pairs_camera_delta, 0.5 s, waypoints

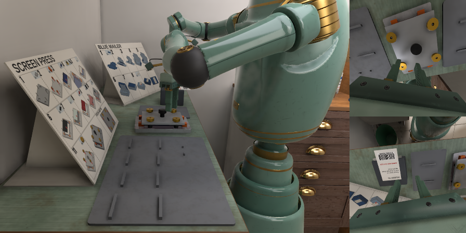R -1 -202 1173, -5 95 31, 19 31 -93, 40. L -11 -36 904, -5 95 31, 40 -27 88, 37. Base. Camera 334, 5 -95 -31

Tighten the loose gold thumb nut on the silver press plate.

R: position x=+0 y=+0 z=+0 rotation rx=+0.1 ry=+0.0 rz=+0.0 | L: position x=+19 y=+25 z=-11 rotation rx=-0.1 ry=-5.7 rz=-2.3 | base forward=+0 left=+0 turn_left=+0.0
